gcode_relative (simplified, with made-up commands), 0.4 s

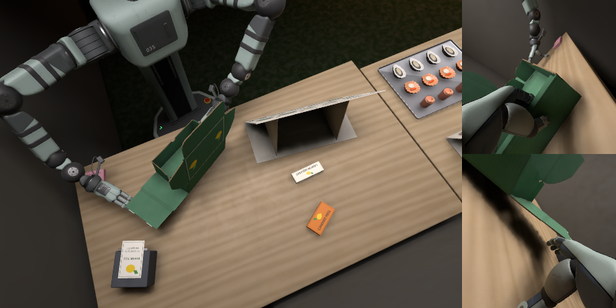R 473 -411 805, 24 13 -96, 85 44 28, 81, tips 13 -31 89, 18 110 89, 3 111 90, -10 111 88. L 425 -14 830, 12 -27 -95, -27 92 -30, 3, tips 13 -35 103, 19 -51 105, 4 -50 104, -10 -48 101. Base. Camera 883 -129 1732, -33 15 -93, 54 84 -6

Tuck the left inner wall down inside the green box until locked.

T1 G91 G1 X10.6 Y5.4 Z1.4 A-0.2 B-0.1 C1.4 S80.6
T1 M100 (middle) -0.1 -0.1 1.1
T2 G91 G1 X2.0 Y-4.8 Z1.7 A5.7 B2.3 C0.1 S0.0
